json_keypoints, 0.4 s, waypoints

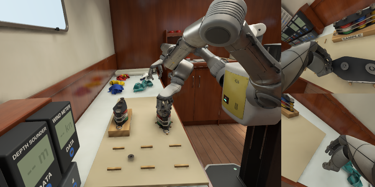R 501 -424 975, 0 0 -100, 100 0 0, 35, tips 14 25 134, 26 76 135, 7 76 135, -11 44 71. L 500 98 921, 0 0 -100, -82 -58 0, 17, tips 16 -33 134, 25 -66 135, 6 -66 135, -11 -47 60. Base. Camera 593 818 1269, 3 -95 -32, -100 -1 -6
{"right": {"points": [501.0, -423.9, 1094.9, 473.5, -424.1, 974.9, 528.4, -424.0, 974.9], "thumb": [14.3, 24.9, 134.5], "index": [25.7, 76.2, 135.2], "middle": [6.7, 75.9, 135.4], "ring": [-10.9, 43.7, 71.3]}, "left": {"points": [499.8, 97.3, 1040.9, 484.8, 87.1, 920.9, 514.8, 108.2, 920.9], "thumb": [15.7, -33.1, 133.8], "index": [25.3, -66.1, 135.4], "middle": [6.5, -65.9, 135.3], "ring": [-10.7, -47.0, 60.3]}, "base": [0.0, 0.0, 0.000]}

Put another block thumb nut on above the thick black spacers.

{"right": {"points": [500.8, -423.7, 1095.1, 473.4, -423.8, 975.1, 528.2, -423.7, 975.1], "thumb": [14.3, 24.7, 134.4], "index": [25.7, 76.7, 135.4], "middle": [6.8, 75.8, 135.8], "ring": [-10.9, 43.7, 71.0]}, "left": {"points": [501.3, 98.7, 1040.4, 490.3, 98.3, 920.4, 512.5, 98.7, 920.4], "thumb": [15.7, -48.2, 129.8], "index": [23.9, -58.6, 133.2], "middle": [6.3, -58.1, 132.5], "ring": [-10.7, -47.0, 60.4]}, "base": [0.1, 0.2, 0.000]}
